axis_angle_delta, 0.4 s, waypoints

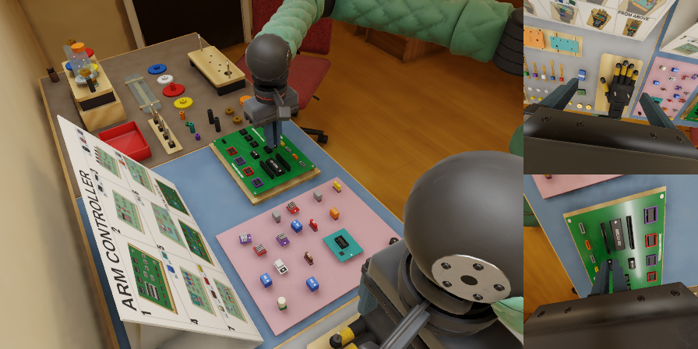R 671 -387 61, -1 1 -100, 100 5 -1, 8. L 806 147 233, 0 0 -100, 0 -100 0, 110. Camera 975 213 628, -29 -65 -71, -89 46 -6

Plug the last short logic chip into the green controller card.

right position: 0.5 -2.1 -0.9; rotation: -0.79 -0.24 -0.57 0.5; gripper: 0.0
left position: 0.0 0.0 0.0; rotation: -0.82 -0.57 -0.07 0.1
